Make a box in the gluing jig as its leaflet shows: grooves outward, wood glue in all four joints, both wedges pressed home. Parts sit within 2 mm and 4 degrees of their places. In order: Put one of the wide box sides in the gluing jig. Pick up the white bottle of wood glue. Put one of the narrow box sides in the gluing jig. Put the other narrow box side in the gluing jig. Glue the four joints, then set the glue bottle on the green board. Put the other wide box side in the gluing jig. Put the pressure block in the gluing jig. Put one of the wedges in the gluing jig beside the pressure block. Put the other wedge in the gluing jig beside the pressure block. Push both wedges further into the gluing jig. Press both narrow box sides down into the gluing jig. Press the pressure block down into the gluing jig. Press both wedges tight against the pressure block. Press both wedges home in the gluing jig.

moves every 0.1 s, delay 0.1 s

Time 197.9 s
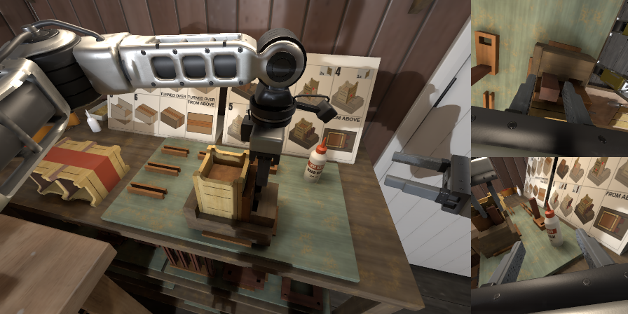C542 R579573322423520561562500579075e607587223 L515575319500600500477500403040e443524317 E514542

L500493500
L500486501500501500500
L501480505
L502477511
L502483521
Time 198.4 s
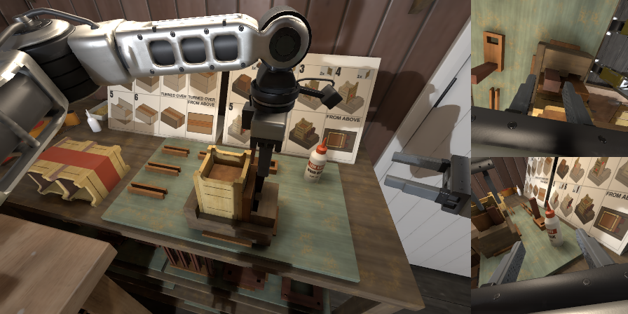C542 R579573322423520561562500579075e607587223 L516568320500600500477500403040e443521317 E514542

L501492529
L499498533
L498502533
L497503533e505500500
L497504533
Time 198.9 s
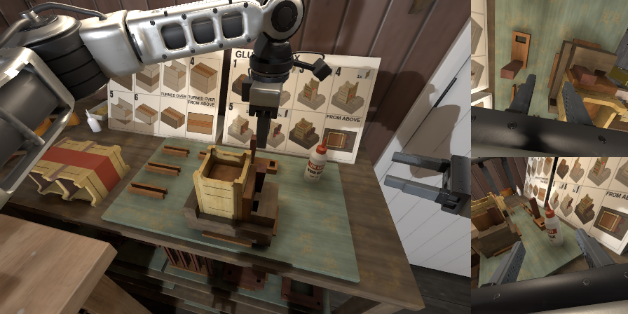C542 R579573322423520561562500579075e607587223 L515565337500600499476499403040e446520317 E514542

L498506532
L498510530
L499515528
L500521523
L500527513
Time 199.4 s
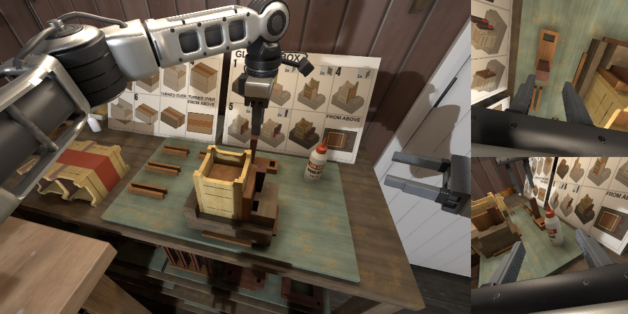C542 R579573322423520561562500579075e607587223 L514571353500600499477499403040e451523317 E514542

L501529505
L500525501
L500519500e500506500
Re501500500 L500510500500499500500
Le501500500
